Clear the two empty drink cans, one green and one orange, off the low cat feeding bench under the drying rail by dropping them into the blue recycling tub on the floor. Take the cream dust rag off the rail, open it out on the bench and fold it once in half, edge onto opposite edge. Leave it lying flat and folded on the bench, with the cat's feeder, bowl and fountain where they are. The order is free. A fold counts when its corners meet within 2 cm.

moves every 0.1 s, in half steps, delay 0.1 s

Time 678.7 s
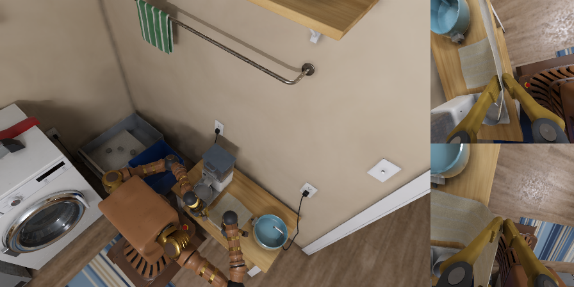C555 R537834330508598482435491424001e535798265 L506834358539592488436517425002e451806425

hold
hold
hold
hold
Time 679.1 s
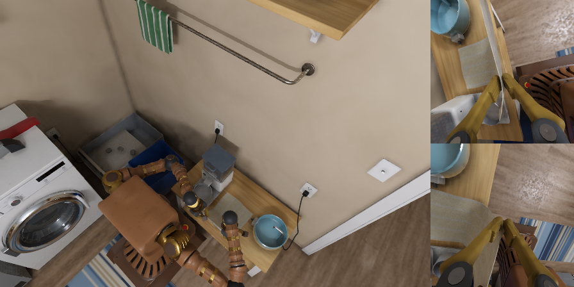C555 R537834330508598482435491424001e535798265 L506834358539592488436517425002e451806425

hold
hold
hold
hold
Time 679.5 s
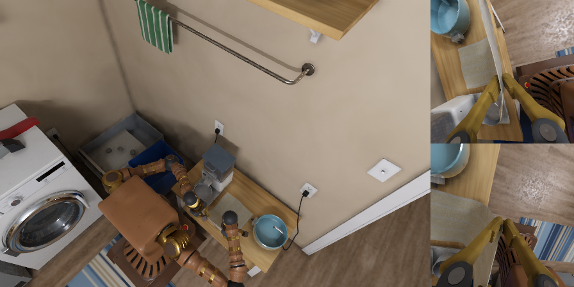C555 R537834330508598482435491424001e535798265 L506834358539592488436517425002e451806425

hold
hold
hold
hold
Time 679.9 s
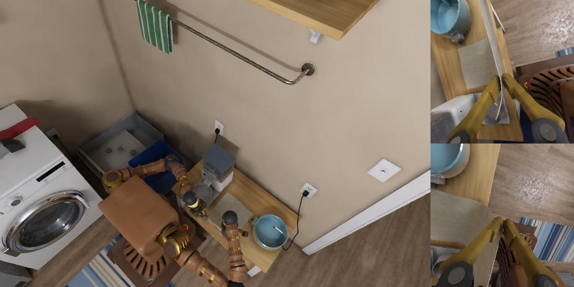C555 R537834330508598482435491424001e535798265 L506834358539592488436517425002e451806425

hold
hold
hold
hold
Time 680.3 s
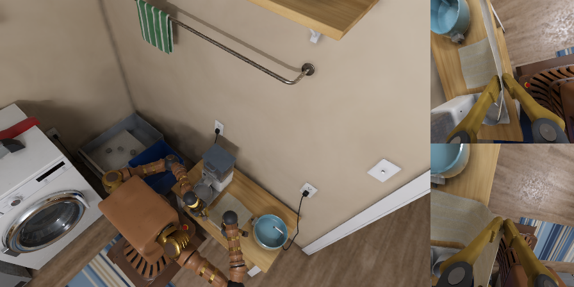C555 R537834330508598482435491424001e535798265 L506834358539592488436517425002e451806425

hold
hold
hold
hold
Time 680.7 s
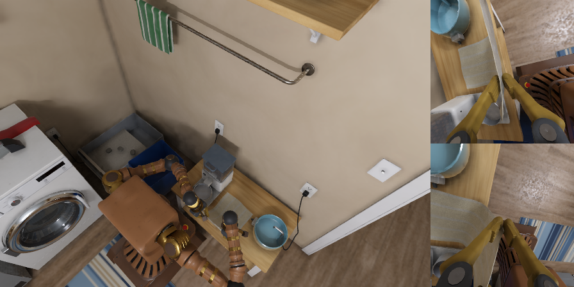C555 R537834330508598482435491424001e535798265 L506834358539592488436517425002e451806425

hold
hold
hold
hold
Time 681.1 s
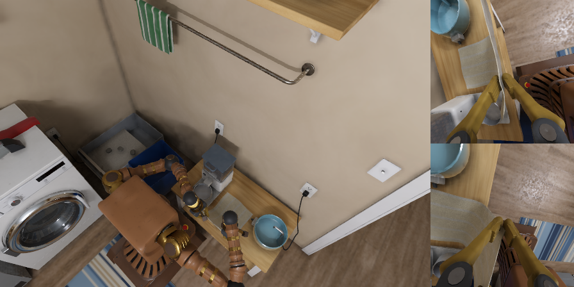C555 R537834330508598482435491424001e535798265 L506834358539592488436517425002e451806425

hold
hold
hold
hold
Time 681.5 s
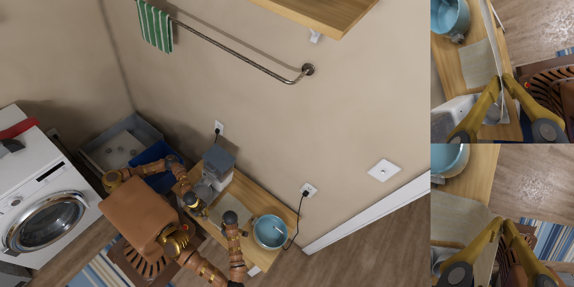C555 R537834330508598482435491424001e535798265 L506834358539592488436517425002e451806425

hold
hold
hold
hold
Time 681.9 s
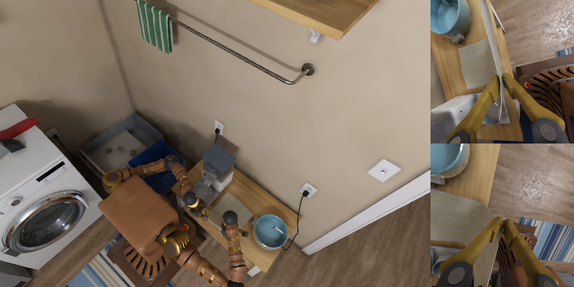C555 R537834330508598482435491424001e535798265 L506834358539592488436517425002e451806425

hold
hold
hold
hold
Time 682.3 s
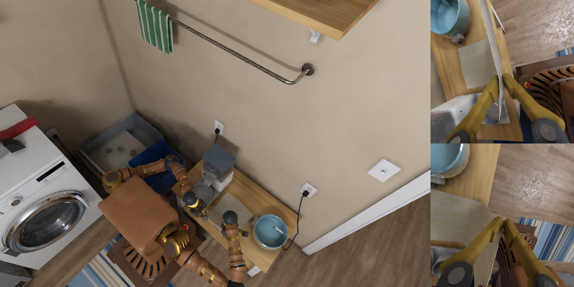C555 R537834330508598482435491424001e535798265 L506834358539592488436517425002e451806425

hold
hold
hold
hold
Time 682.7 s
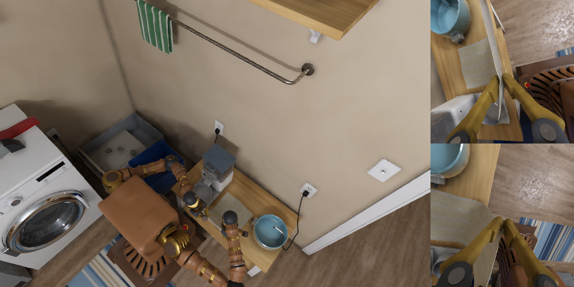C555 R537834330508598482435491424001e535798265 L506834358539592488436517425002e451806425

hold
hold
hold
hold
